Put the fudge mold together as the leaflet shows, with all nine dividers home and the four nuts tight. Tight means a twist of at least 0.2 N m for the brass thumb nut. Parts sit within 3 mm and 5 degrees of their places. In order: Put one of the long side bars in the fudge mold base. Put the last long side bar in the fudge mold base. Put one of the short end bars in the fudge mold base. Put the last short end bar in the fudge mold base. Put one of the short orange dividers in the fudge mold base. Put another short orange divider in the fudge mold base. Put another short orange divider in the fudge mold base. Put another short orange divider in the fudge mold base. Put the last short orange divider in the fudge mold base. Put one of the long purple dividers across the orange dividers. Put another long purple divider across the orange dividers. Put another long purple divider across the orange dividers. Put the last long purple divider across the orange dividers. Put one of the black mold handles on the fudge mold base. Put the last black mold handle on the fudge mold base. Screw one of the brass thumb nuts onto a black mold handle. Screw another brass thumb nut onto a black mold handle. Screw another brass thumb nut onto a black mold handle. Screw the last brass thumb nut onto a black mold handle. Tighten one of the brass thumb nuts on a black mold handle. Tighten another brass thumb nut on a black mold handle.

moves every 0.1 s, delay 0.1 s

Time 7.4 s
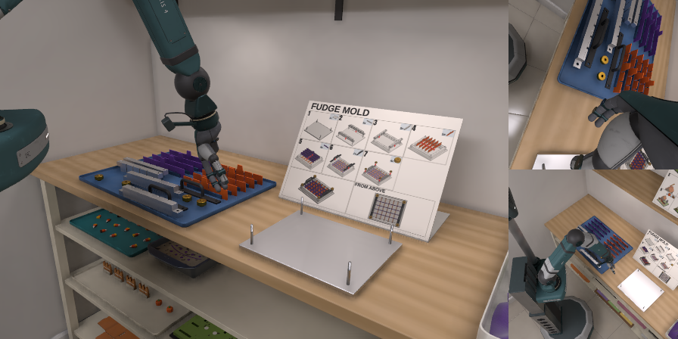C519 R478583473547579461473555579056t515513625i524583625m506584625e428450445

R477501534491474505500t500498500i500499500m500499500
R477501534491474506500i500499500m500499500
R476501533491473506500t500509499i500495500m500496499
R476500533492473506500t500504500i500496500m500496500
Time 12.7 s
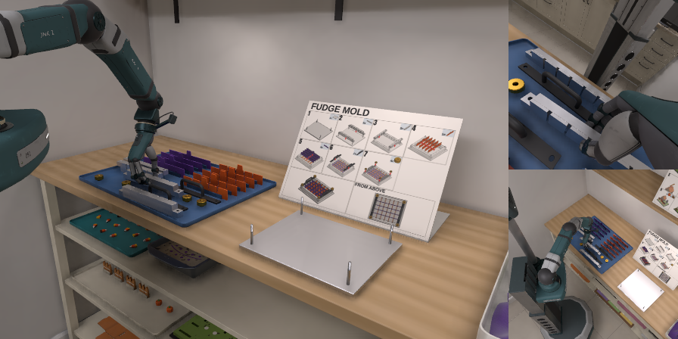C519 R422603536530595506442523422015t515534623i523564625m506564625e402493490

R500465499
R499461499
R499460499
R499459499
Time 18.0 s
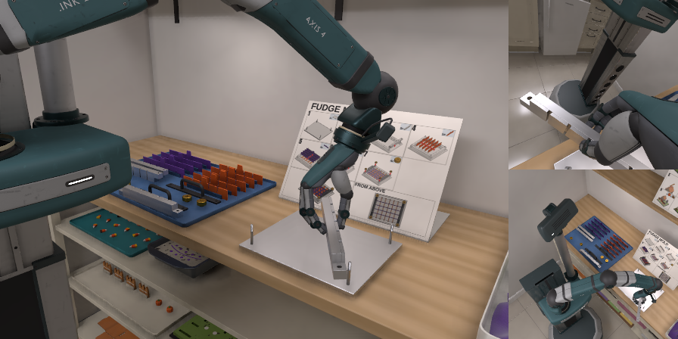C519 R536580412522595478403523504015t515534623i523563625m506564624e482477399

B558504577
R499499501 B561505579
B562505582
B563505583
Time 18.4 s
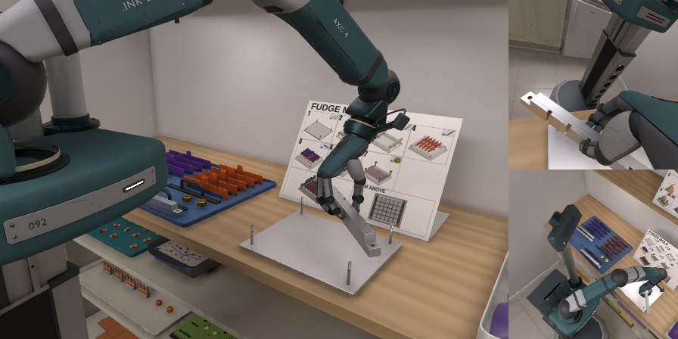C519 R546580429527595484405523481015t515534623i523563625m506564624e496477405

B563505582
B563505581
B560505578
B557504574
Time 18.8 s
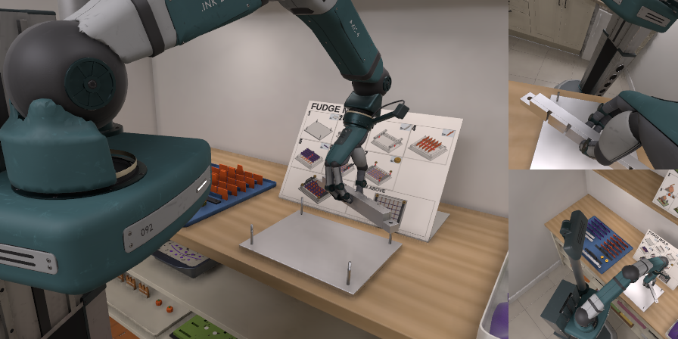C519 R552580448530595491412523459015t515534623i523563625m506564624e510477413

B553504569
B549504563
B543503556
B537502546
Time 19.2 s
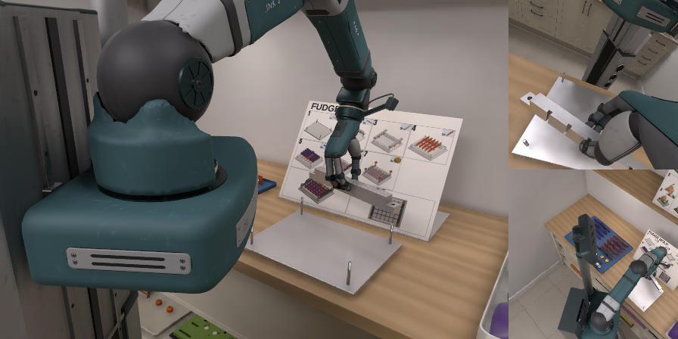C519 R554580465531595497422523443015t515534623i523563625m506564624e519477421

R500498499 B530502538
B523501530
B515501519
R500498499 B507501509
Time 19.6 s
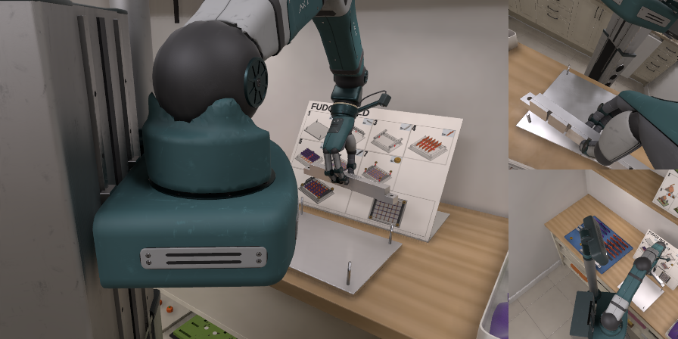C519 R554580472531595499427523436015t515534623i523563625m506564624e523477426

hold
hold
hold
R500499499
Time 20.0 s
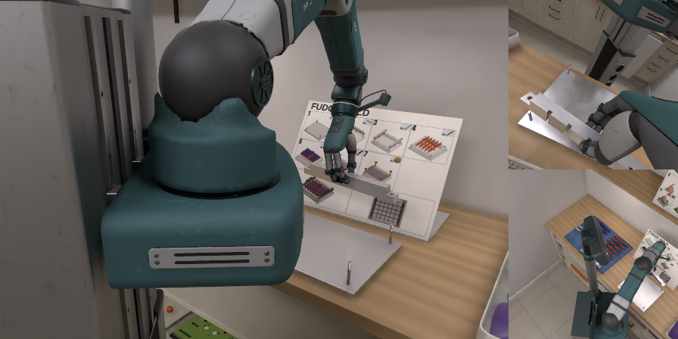C519 R554580472531595500427523436015t515534623i523563625m506564624e523477426

Rt503520493m499488495
hold
hold
hold
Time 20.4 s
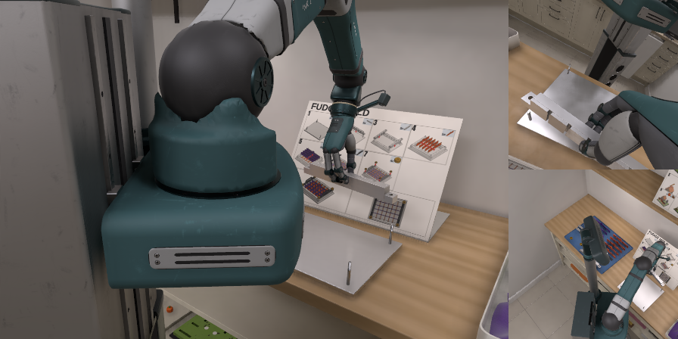C519 R554580472531595500427523435015t515533624i523563625m506563624e523477426

R499496498
R497494496
R492494491500499500500
R487497484499499501500
